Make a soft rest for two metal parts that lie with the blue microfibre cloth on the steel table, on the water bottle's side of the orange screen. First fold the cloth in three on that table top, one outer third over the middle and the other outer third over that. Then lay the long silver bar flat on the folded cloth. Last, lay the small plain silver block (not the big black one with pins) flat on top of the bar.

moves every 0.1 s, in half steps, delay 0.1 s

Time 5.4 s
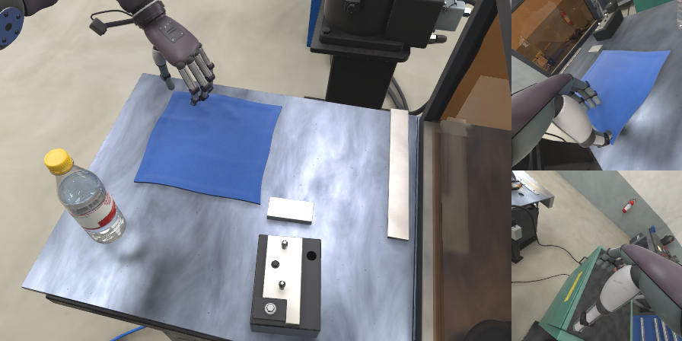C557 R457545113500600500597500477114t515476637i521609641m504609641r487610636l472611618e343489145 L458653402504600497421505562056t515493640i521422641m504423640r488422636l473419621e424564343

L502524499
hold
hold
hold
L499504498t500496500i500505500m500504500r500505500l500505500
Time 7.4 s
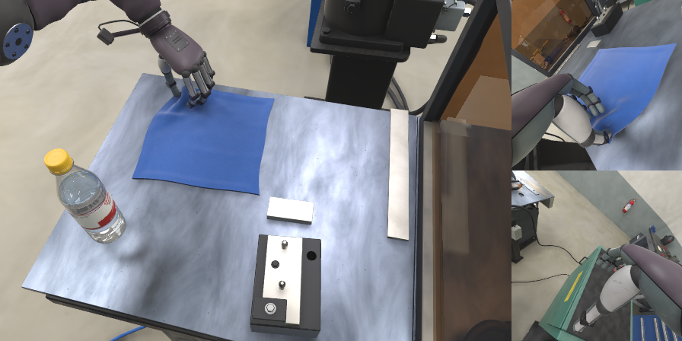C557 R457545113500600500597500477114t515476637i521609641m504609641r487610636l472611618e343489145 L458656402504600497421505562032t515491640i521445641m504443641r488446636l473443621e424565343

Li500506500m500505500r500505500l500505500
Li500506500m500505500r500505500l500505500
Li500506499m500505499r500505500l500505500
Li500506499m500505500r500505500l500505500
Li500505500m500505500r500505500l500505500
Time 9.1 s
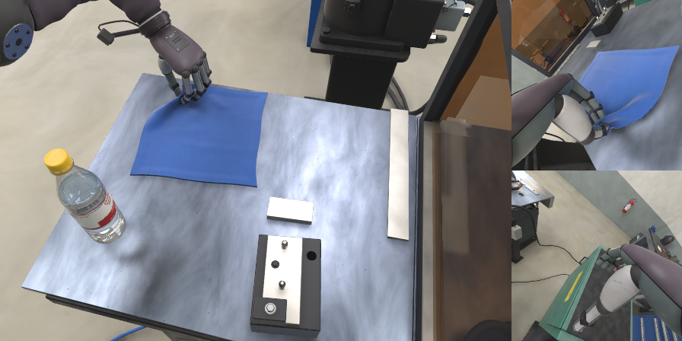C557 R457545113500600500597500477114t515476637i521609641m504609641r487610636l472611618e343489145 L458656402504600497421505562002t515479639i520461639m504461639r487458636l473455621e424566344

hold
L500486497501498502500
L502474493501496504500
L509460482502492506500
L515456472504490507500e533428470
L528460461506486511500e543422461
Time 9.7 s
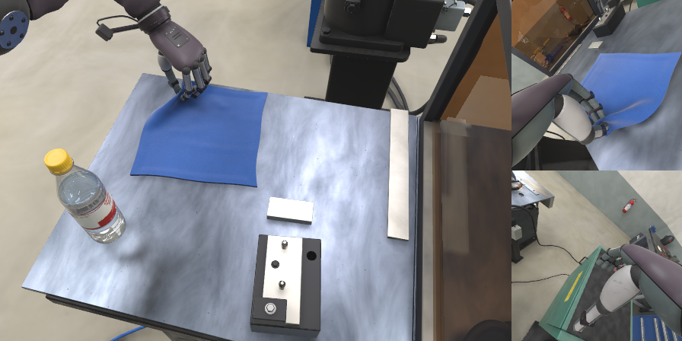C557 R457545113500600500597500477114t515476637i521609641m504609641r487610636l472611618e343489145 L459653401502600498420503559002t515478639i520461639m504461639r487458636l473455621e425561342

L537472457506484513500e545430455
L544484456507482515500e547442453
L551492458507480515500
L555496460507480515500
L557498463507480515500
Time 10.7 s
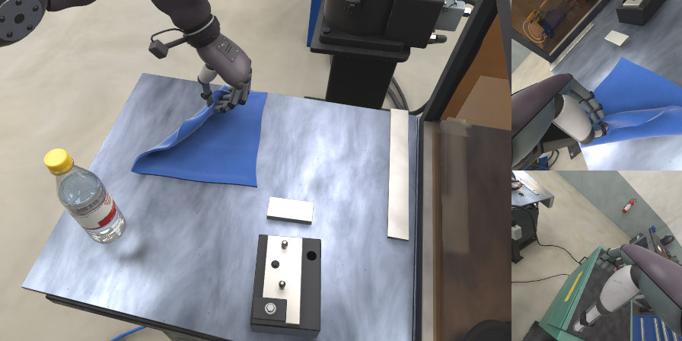C557 R457545113500600500597500477114t515476637i521609641m504609641r487610636l472611618e343489145 L481648388479598505408478533002t514478639i520461639m504461639r487458636l473455621e445545324

L556496527509482514500
L541500544506486511500
L531502550506490508500
L516502538504492505500
L507500521
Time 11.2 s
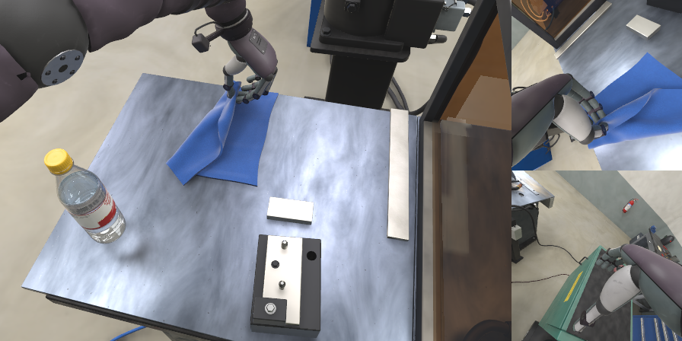C557 R457545113500600500597500477114t515476637i521609641m504609641r487610636l472611618e343489145 L489648395470595507407470523002t514478639i520461639m504461639r487458636l473455621e448554324

hold
L498496501502500499500
hold
hold
L503498510
L508500522
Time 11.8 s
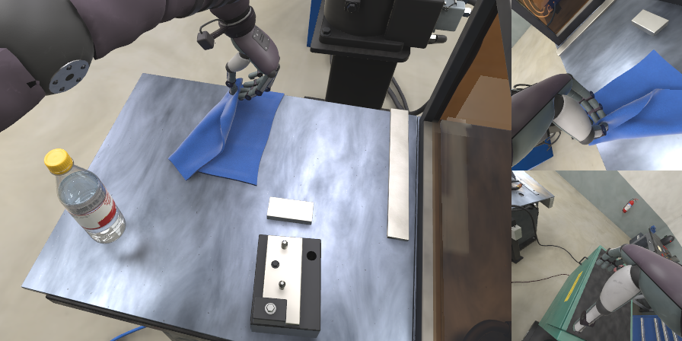C557 R457545113500600500597500477114t515476637i521609641m504609641r487610636l472611618e343489145 L489648397470595507407469521002t514478639i520461639m504461639r487458636l473455621e448558325

L510502531
L510502531
L504500523
L500498513
hold
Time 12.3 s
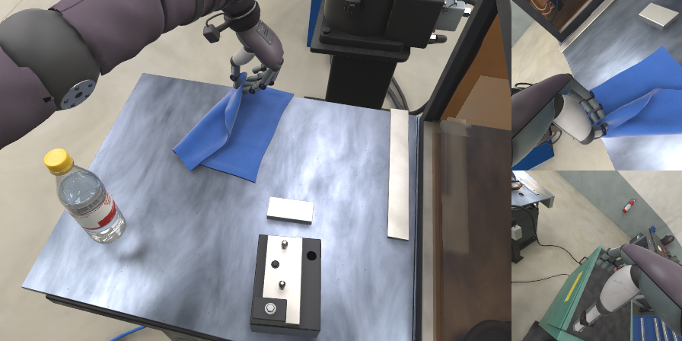C557 R457545114500600500597500477114t515476637i521609641m504609641r487610636l472611618e343489145 L491649402470595507407469522002t514478639i520461639m504461639r487458636l473455621e444569330

hold
hold
hold
L481490508500504500500
L464484517500508500500
L448480525500510500500
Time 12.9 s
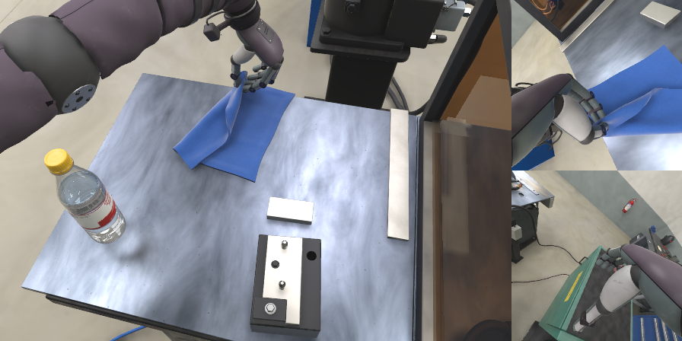C557 R457545113500600500597500477114t515476637i521609641m504609641r487610636l472611618e343489145 L490649404470595507408469522002t514478639i520461639m504461639r487458636l473455621e443570331

L446482526500510500500
L452492524500510500500
L466504518500508500500
L489522509500506500500
L510534500
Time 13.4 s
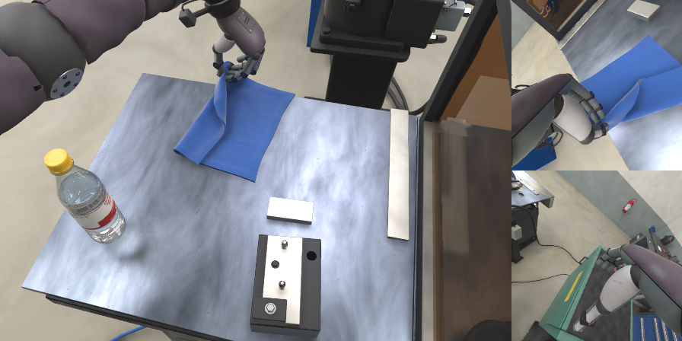C557 R457545113500600500597500477114t515476637i521609641m504609641r487610636l472611618e343489145 L481647409471595509409469529002t514478639i520461639m504461639r487458636l473455621e439571335

L515530496
hold
hold
hold
hold
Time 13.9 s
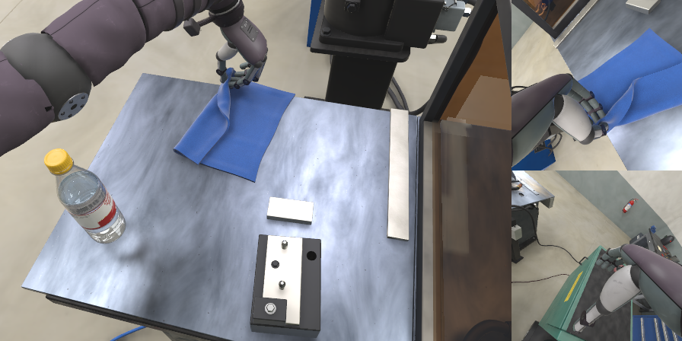C557 R457545113500600500597500477114t515476637i521609641m504609641r487610636l472611618e343489145 L484652409470595510410469530002t514478639i520461639m504461639r487458636l473455621e437579336

hold
Lt501491498i501498499m500495500r499495500l499495500
Lt501496500i502486502m500487501r500488500l499488500
Lt501500500i501482501m500482501r500485500l500484500
Lt500504501i500481501m500486500r501490499l501489500
Lt500504501m500488501r500490500l501492500
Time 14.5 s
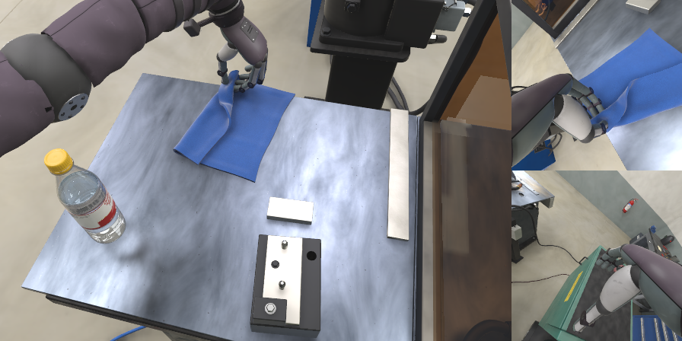C557 R457545113500600500597500477114t515476637i521609641m504609641r487610636l472611618e343489145 L484652409471595510410469530015t515476639i521446640m504446640r487445636l472441621e437580336

Ll500495500
hold
Lm500499500
Ll500499500
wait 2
Lt500506500i500494500m500494500r500494500l500494500
L502486493t500509500i500491500m500491500r500491500l500491500
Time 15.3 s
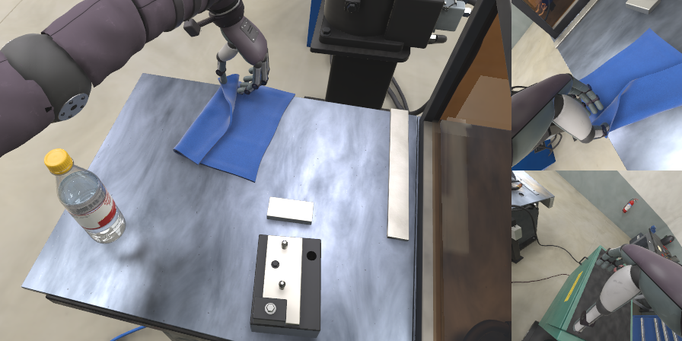C557 R457545113500600500597500477114t515476637i521609641m504609641r487610636l472611618e343489145 L484652409471595510410469530027t515479640i521437640m504437640r487437636l473434621e437580336

L508476488
L514466483
L514462483t500501500
L514462483
L513462484
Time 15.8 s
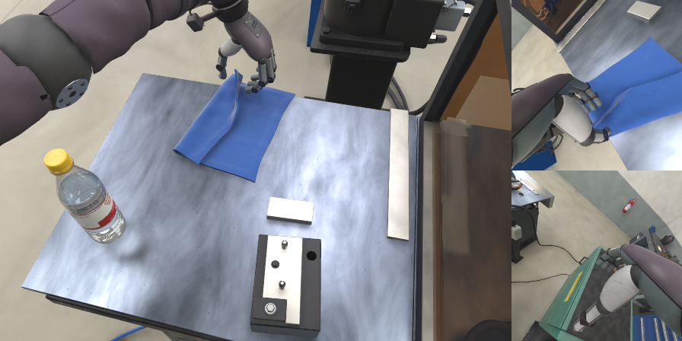C557 R457545113500600500597500477114t515476637i521609641m504609641r487610636l472611618e343489145 L486647406471595510410469530044t515488640i521428640m504428641r487428636l473425621e440572334

L510472487
hold
hold
hold
hold
L498498473498502494500t500506500i500494500m500494500r500494500l500494500e521460478
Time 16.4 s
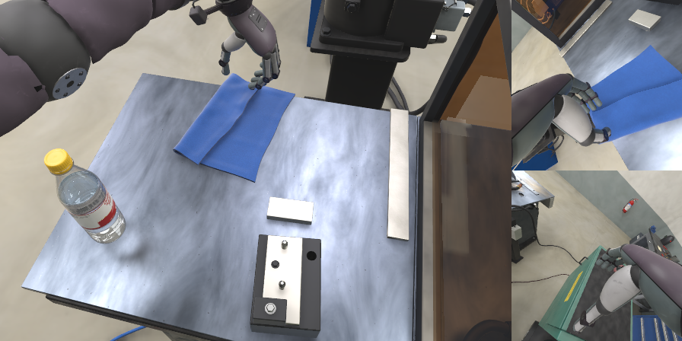C557 R457545113500600500597500477114t515476637i521609641m504609641r487610636l472611618e343489145 L488643405471595510410469530044t515488640i521428640m504428641r487428636l473425621e442567332

L498498447495504488500e529420460
L498496426494506484500
L496496407493506479500
L496500392492508478500
L497502378490510475500
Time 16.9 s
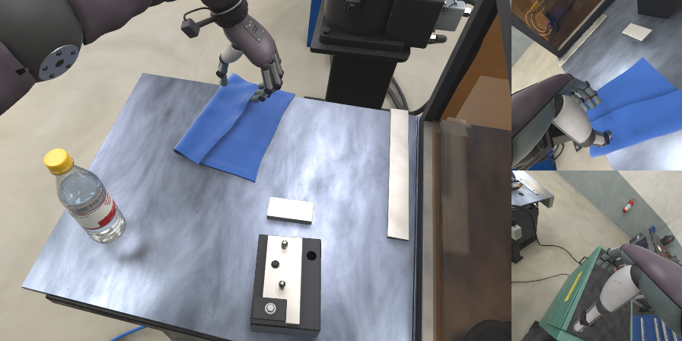C557 R457545113500600500597500477114t515476637i521609641m504609641r487610636l472611618e343489145 L488644393480598507408479533056t515494640i521422640m504422641r487422636l473420621e447547323

L498502372488512476500
L498502372487510475500
L498504375488510476500e479432478
L497514390489508478500e484456487
L498528413492508484500
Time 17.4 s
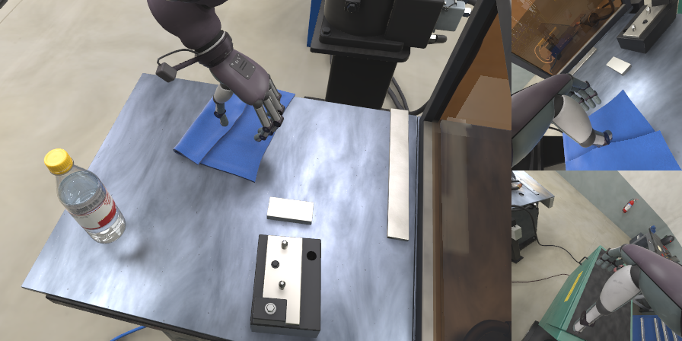C557 R457545113500600500597500477114t515476637i521609641m504609641r487610636l472611618e343489145 L490645367498600501409498541056t515494640i521422640m504422641r487422636l473420621e443530317

L498528444494504489500
hold
hold
hold
hold
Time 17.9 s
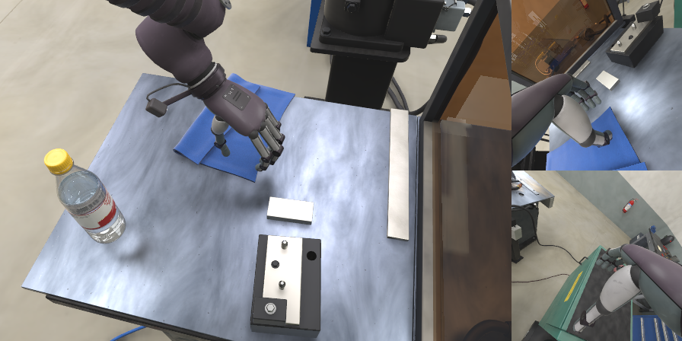C557 R457545113500600500597500477114t515476637i521609641m504609641r487610636l472611618e343489145 L490649358504600498410505543056t515494640i521422640m504422641r487422636l473420621e443530317

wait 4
L497498500
hold
hold
L487516500500488500500
L480536501502478499500
L479544499500478500500
L486538499
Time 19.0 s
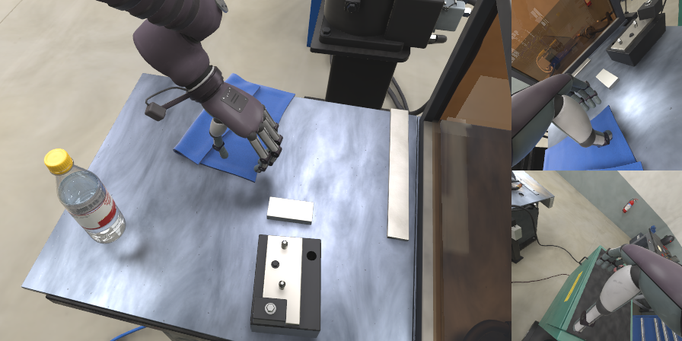C557 R457545113500600500597500477114t515476637i521609641m504609641r487610636l472611618e343489145 L488653358505600498407505536056t515494640i521422640m504422641r487422636l473420621e442531319

L495522497
hold
hold
Lt500494500i500505500m500505500r500505500l500504500
hold
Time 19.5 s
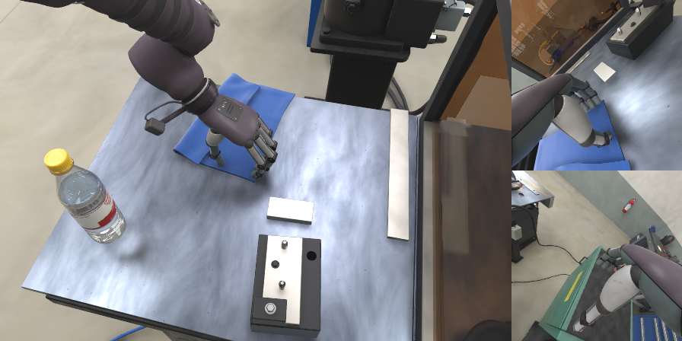C557 R457545113500600500597500477114t515476637i521609641m504609641r487610636l472611618e343489145 L487656358504600498406505533056t515494640i521423640m504422641r487422636l473420621e443532319

L497502500i500505500m500505500r500505500l500505500
Li500505500m500505500r500506500l500505500
Lm500505500l500505500
Li500505500m500505500r500506500l500505500
Lt500497500i500505500m500505500r500506500l500505500
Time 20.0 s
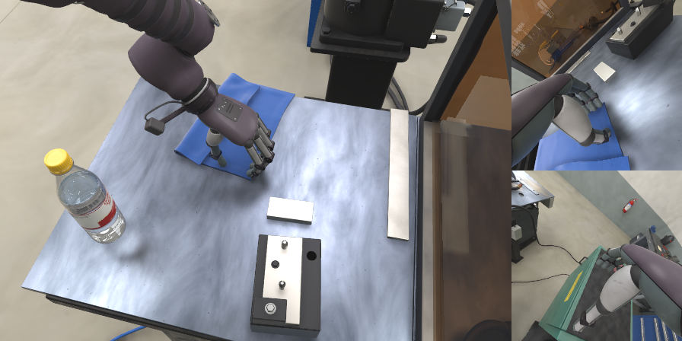C557 R457545113500600500597500477114t515476637i521609641m504609641r487610636l472611618e343489145 L487656358504600498406504533043t515489640i521431640m504431641r487432636l473428621e443533319

Lt500496500m500505500r500506500l500505500
Lt500495500i500505500m500505500r500506500l500505500
Lt500495500i500504500m500505500r500506500l500506500
Lt500495500i500505500m500505500r500506500l500506500
Lt500495500i500505500m500505500r500506500l500506500
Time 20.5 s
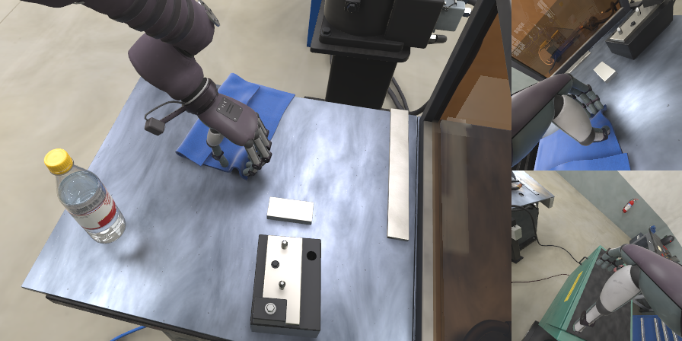C557 R457545113500600500597500477114t515476637i521609641m504609641r487610636l472611618e343489145 L487656358504600498406505533030t514484640i521438640m504439641r487441636l473437621e443533319

Lt501495500i500505500m500505500r500506500l500506500
Lt501495500i500505500m500505500r500506500l500506500
Lt500495500i500505500m500505500r500506500l500506500
Lt500495500i500505500m500505500r500506500l500506500
L499500498t500494500i500505500m500505500r500506500l500506500
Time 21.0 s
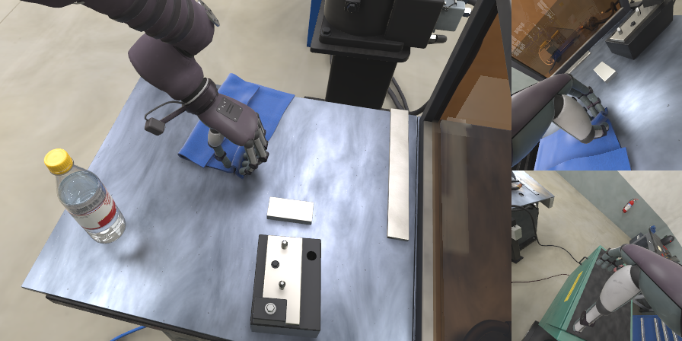C557 R457545113500600500597500477114t515476637i521609641m504609641r487610636l472611618e343489145 L487656358504600498406505533016t515478640i521446641m504447641r487451636l473446621e443533319

Lt500494500i500505500m500505500r500506499l500506500
Lt500494500i500505500m500505500l500506500
L499498498t500494500i500505500m500505500
Lt500494500i500505500m500506500
Lt500497499i500506499
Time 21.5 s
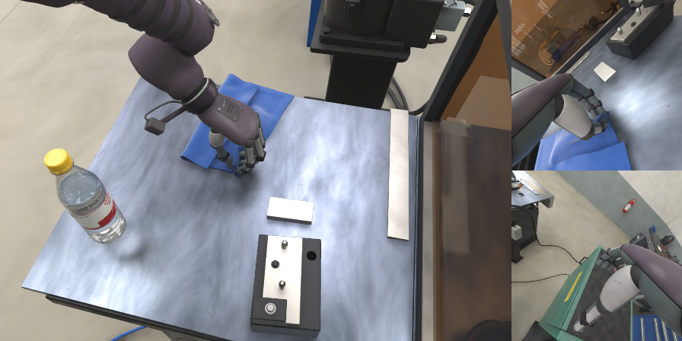C557 R457545113500600500597500477114t515476637i521609641m504609641r487610636l472611618e343489145 L487656358504600498406505533004t514472640i521453641m504454641r487458636l473455621e442533319

Lt501490498i499505498m500503498
Lt502483496i499508496m501505497
Lt502478494i498510495m501506496
hold
Lm500506497
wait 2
L497488497
L498476494
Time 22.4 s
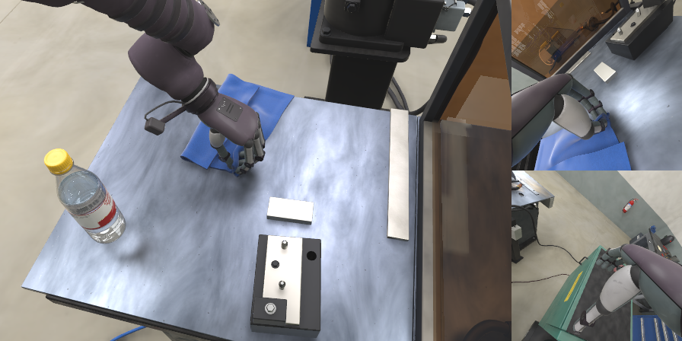C557 R457545113500600500597500477114t515476637i521609641m504609641r487610636l472611618e343489145 L487656358504600498406505533001t514471640i521454641m504455641r487458636l473455621e442532319

L500468482
L503466469
L506474454
L507482445
L506488441
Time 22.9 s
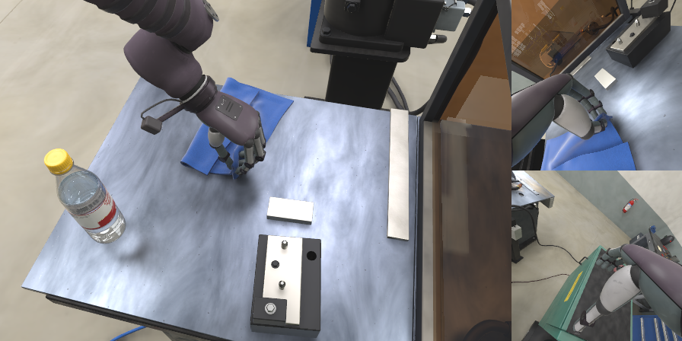C557 R457545113500600500597500477114t515476637i521609641m504609641r487610636l472611618e343489145 L488651353505600498406505533001t514471640i521454641m504455641r487458636l473455621e441526316

L505490444
L502492459
hold
hold
hold
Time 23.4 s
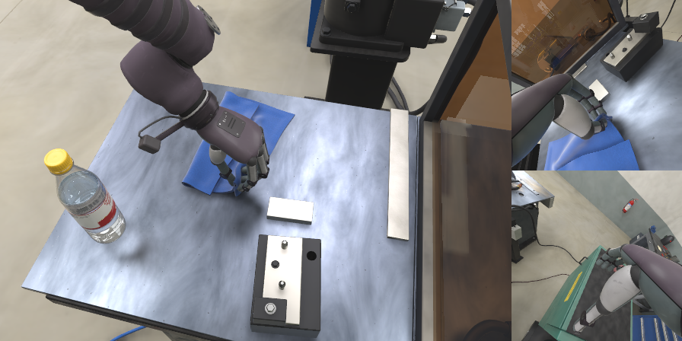C557 R457545113500600500597500477114t515476637i521609641m504609641r487610636l472611618e343489145 L489650344505600498406505533001t514471640i521454641m504455641r487458636l473455621e440522313

hold
L498494517500516500500
L498492535500530500500
L497490552501544502500
L492490556501546502500e519546520
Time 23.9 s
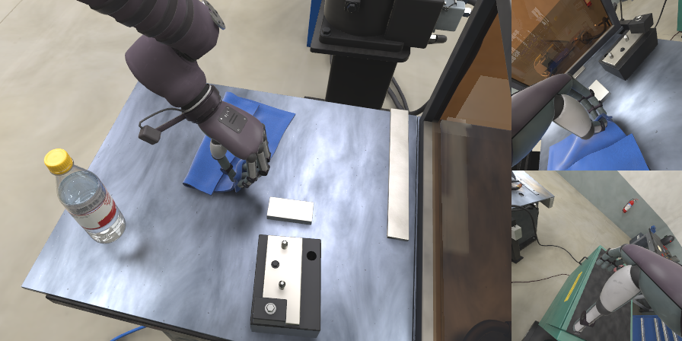C557 R457545113500600500597500477114t515476637i521609641m504609641r487610636l472611618e343489145 L489649347504600498409505542001t514471640i521454641m504455641r487458636l473455621e441524314

L485490557500538500500e512546524
L478492558497526497500
L470496558494516492500
L466498556492508491500
L461500556491506489500
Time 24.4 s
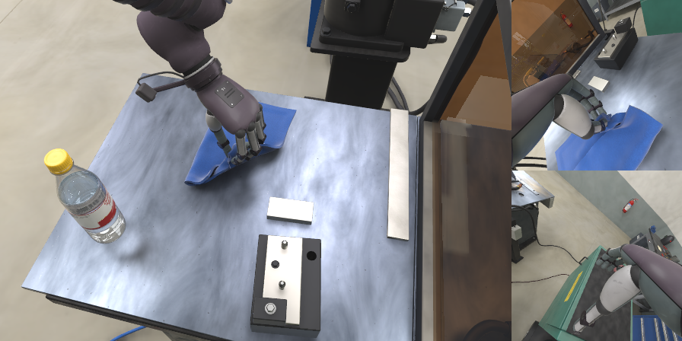C557 R457545113500600500597500477114t515476637i521609641m504609641r487610636l472611618e343489145 L486648359506600495421507561001t515471640i521454641m504456641r487458636l473455621e442533319

L462500552494504489500
L471500537
hold
L494498505499500498500
hold
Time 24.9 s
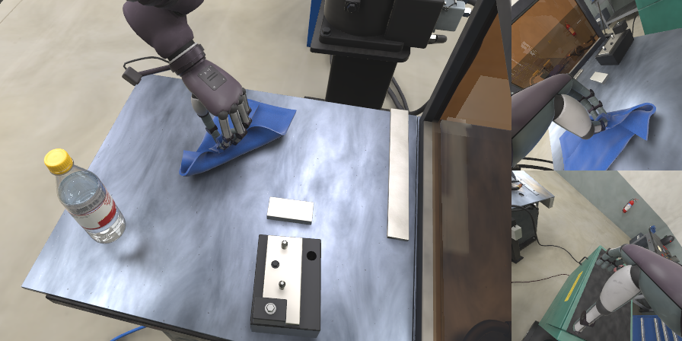C557 R457545113500600500597500477114t515476637i521609641m504609641r487610636l472611618e343489145 L480648367511599491423514562001t515471640i521454642m504456641r487458636l473455621e438539327

hold
hold
L494494487499494498500
L488490473497488497500
L482486463498484494500
L478486458498482494500
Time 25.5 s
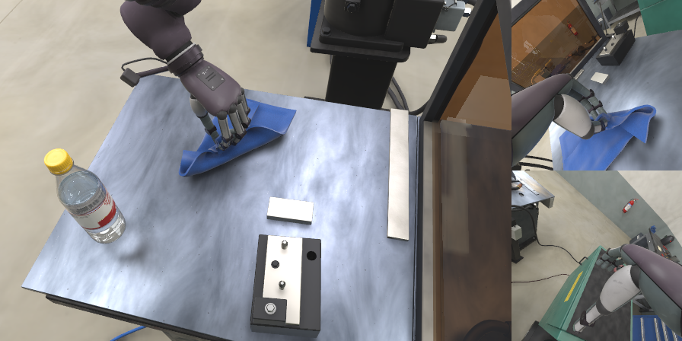C557 R457545114500600500597500477114t515476637i521609641m504609641r487610636l472611618e343489145 L480648365512599491421515559001t515471640i521454642m504455641r487458636l473455621e437535326

L475488461496480493500
L472492460495480494500
L469494463495480494500
L471496465495482494500
L477496475496486495500
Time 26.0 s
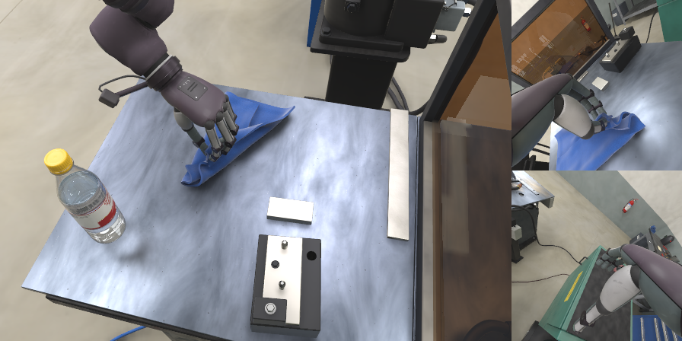C557 R457545113500600500597500477114t515476637i521609641m504609641r487610636l472611618e343489145 L475646358517598490415520548001t515471640i521454642m504455641r487458636l473455621e433528325

hold
L495498494
hold
hold
hold
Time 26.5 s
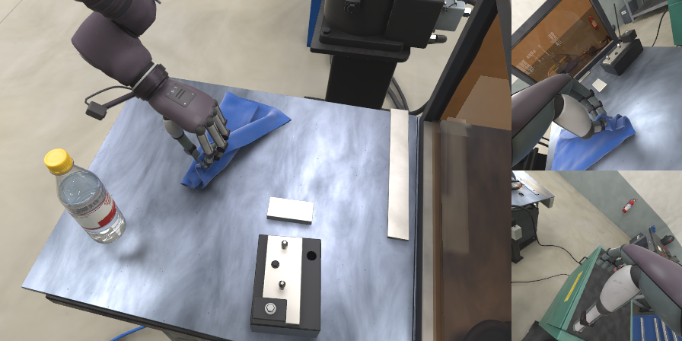C557 R457545113500600500597500477114t515476637i521609641m504609641r487610636l472611618e343489145 L473646355520598490412522543001t514470640i521454642m504455642r487458636l473455621e431526324

hold
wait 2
L507498512500510497500
L518500524500520497500
L524502535500528497500
L525502539497532497500
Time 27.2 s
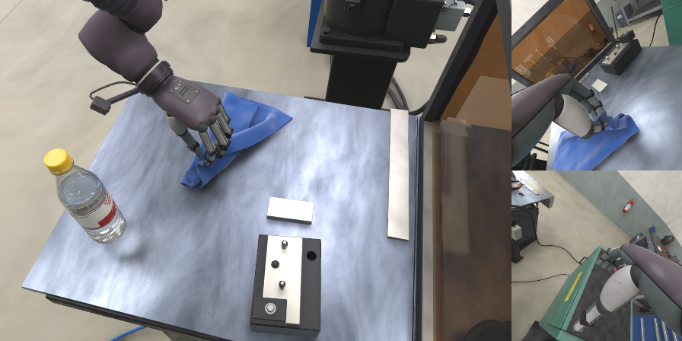C557 R457545113500600500597500477114t515476637i521609641m504609641r487610636l472611618e343489145 L475646358520597488417523550001t515470640i521454642m504455641r487458636l473455621e432530326

L520502543495532494500
L517502546492532491500
L513504547490532488500
L507504546489530486500
L501502533
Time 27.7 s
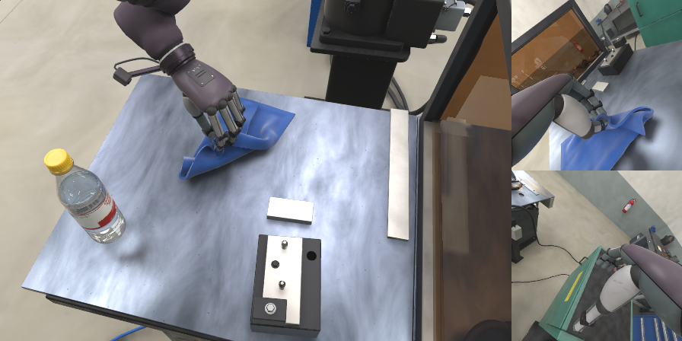C557 R457545113500600500597500477114t515476637i521609641m504609641r487610636l472611618e343489145 L479647367522595478432531566001t515470640i521453642m504455641r487458636l473455621e434546333

L498500517495510494500
hold
hold
hold
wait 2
L500498500500486500500
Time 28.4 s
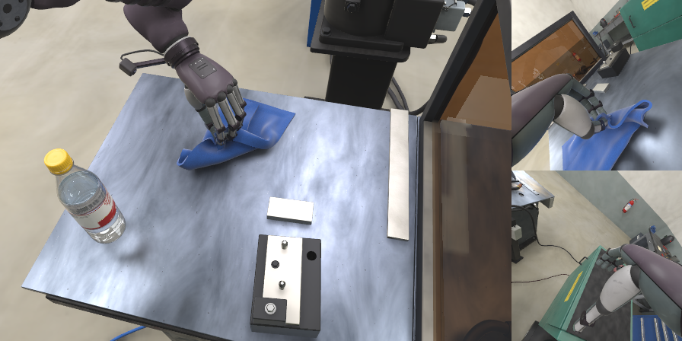C557 R457545113500600500597500477114t515476637i521609641m504609641r487610636l472611618e343489145 L479647369523594475436534568001t515470640i521453642m504455641r487458636l473455621e433551336

L501498502498472501500e501478494
L501498502497460503500
L501498502497458505500
L500498503497456505500
L500498503495456504500
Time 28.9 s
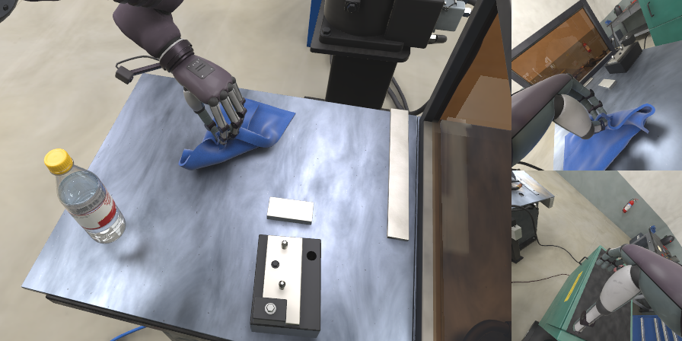C557 R457545113500600500597500477114t515476637i521609641m504609641r487610636l472611618e343489145 L480647369526594478424534555001t515470640i521453642m504455642r487458636l473455621e432546334

L500498503495454504500
L501498502495454504500
L501498502495456504500
L501498502495456504500
L501498502495456504500
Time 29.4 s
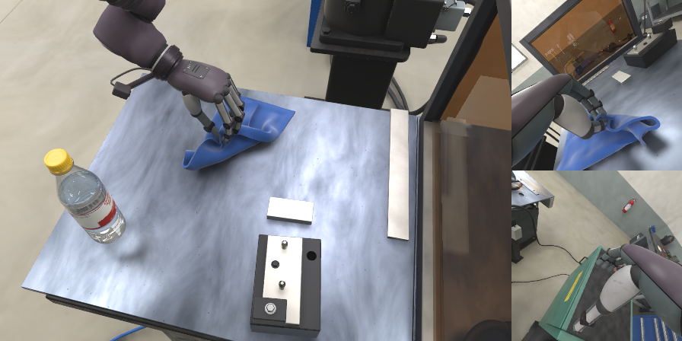C557 R457545113500600500597500477114t515476637i521609641m504609641r487610636l472611618e343489145 L481648371529594483409533527001t514470640i521454642m504455642r487458636l473455621e430538333

L503498500495458504500
L503498500498470504500
L500498500
hold
hold
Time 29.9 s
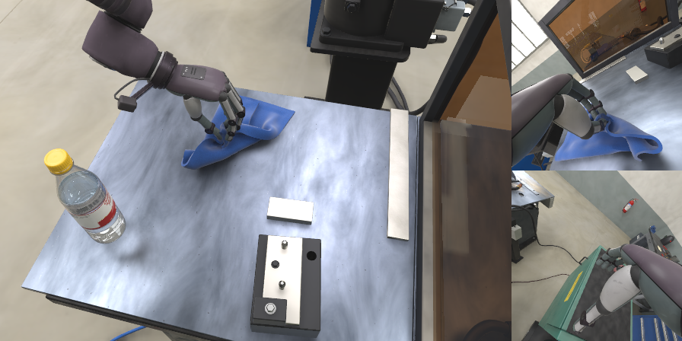C557 R457545113500600500597500477114t515476637i521609641m504609641r487610636l472611618e343489145 L482648371530595488405531503001t513470640i521454642m504455642r487458636l473455621e429533330

hold
L510496481504508505500
L519496463509516511500
L529496447513522515500
L531496443515524518500
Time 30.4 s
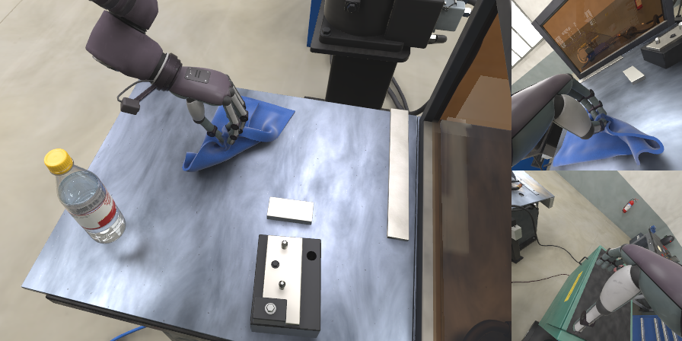C557 R457545114500600500597500477114t515476637i521609641m504609641r487610636l472611618e343489145 L483648368526596490404527508001t514470640i521454642m504455642r487458636l473455621e430531329

L530496442514526520500
L531496443514526520500
L527498441512522518500
L522500442511518519500
L517502445508514519500
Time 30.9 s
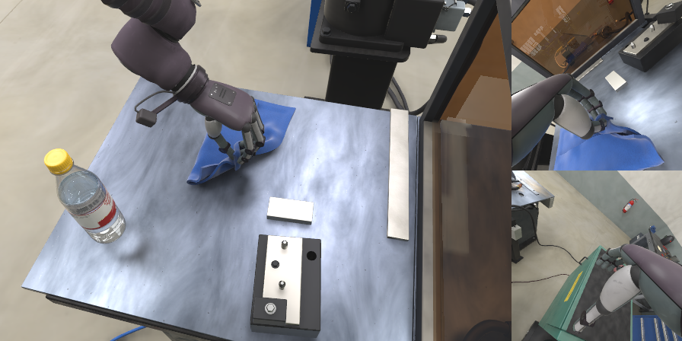C557 R457545113500600500597500477114t515476637i521609641m504609641r487610636l472611618e343489145 L489648357512599496404513526001t514470640i521454641m504455642r487458636l473455621e436526321

L513502447508510519500
L511504447507506518500
L508504450507504518500
L505502465
L502500480504502507500
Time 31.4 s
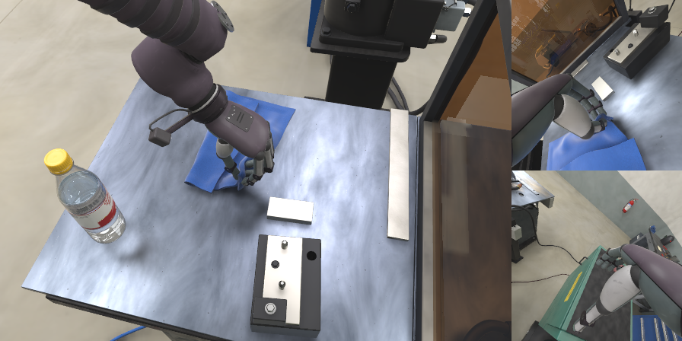C557 R457545113500600500597500477114t515476637i521609641m504609641r487610636l472611618e343489145 L491649346499600500405499532001t514470640i521454641m504455641r487458636l473455621e441523313

hold
hold
hold
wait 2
L496496514497514497500
L493494529496526495500e505524519
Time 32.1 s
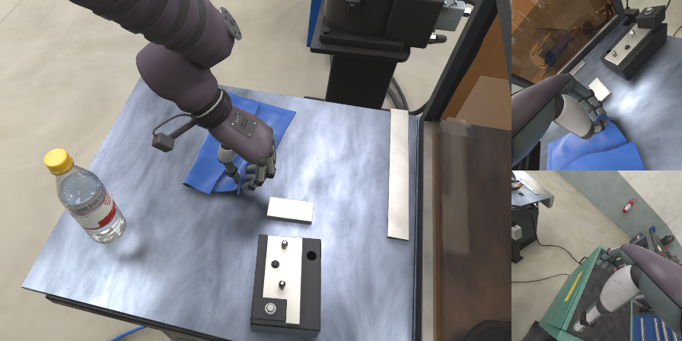C557 R457545113500600500597500477114t515476637i521609641m504609641r487610636l472611618e343489145 L491649345497600501406496533001t514470640i521454641m504455641r487458636l473455621e442522311

L490492542496538493500e506536529
L489490546495540491500e506540532
L484492547495538491500e501542536
L480492548495530491500
L474496547494522492500
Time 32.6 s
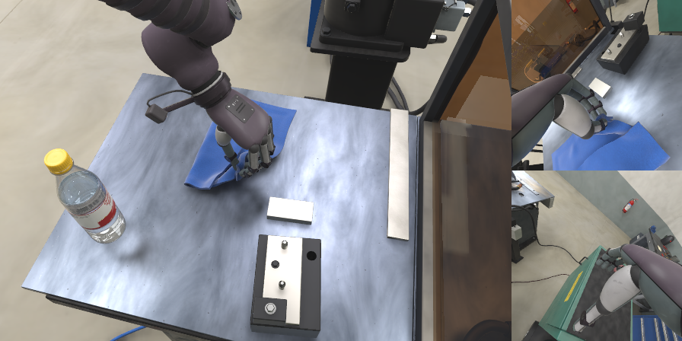C557 R457545113500600500597500477114t515476637i521609641m504609641r487610636l472611618e343489145 L490648352502600499415502553000t515470640i521454641m504456641r487458636l473455621e442528316

L471496547494512492500
L467498548494506492500
L467498548492504491500
L466500547492504491500
L466500544494504492500
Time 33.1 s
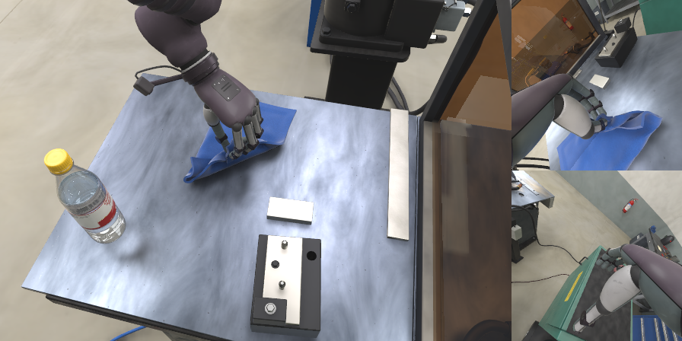C557 R457545113500600500597500477114t515476637i521609641m504609641r487610636l472611618e343489145 L485648362507600494422509561000t515470640i521454641m504456641r487458636l473455621e440535323

L474500532496502493500
hold
hold
L497496500500500500500
hold
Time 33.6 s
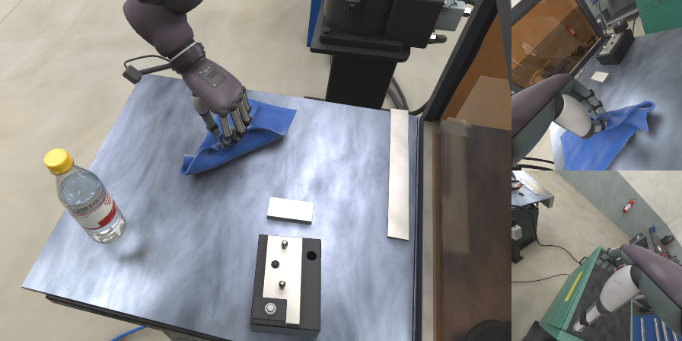C557 R457545113500600500597500477114t515476637i521609641m504609641r487610636l472611618e343489145 L480648368511599491423514562000t515470640i521454642m504455641r487458636l473455621e437539328

hold
hold
L484498503496486498500
L471498506489472496500
L456498510485460494500
L454498510483458496500
